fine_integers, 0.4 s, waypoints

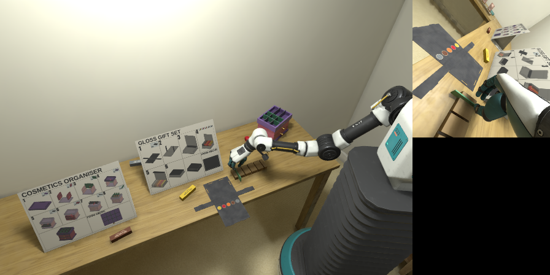R 608 -215 854, 9 -15 -98, 87 49 1, 15, tips 15 32 124, 24 62 125, 6 61 125, -10 41 66, -22 39 59. Base. Camera 640 740 1981, 10 -71 -69, -99 -12 -2
60800,-21456,85379,15121,25730,-1252,1460,1541,3185,12385,2362,6150,12524,636,6139,12525,-982,4068,6561,-2160,3937,5931,0,0,0

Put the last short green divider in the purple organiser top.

60723,-21131,81743,15120,25741,-1250,1495,1540,3193,12385,2365,6184,12523,645,6187,12537,-984,4071,6547,-2112,3917,5937,-1,-2,0
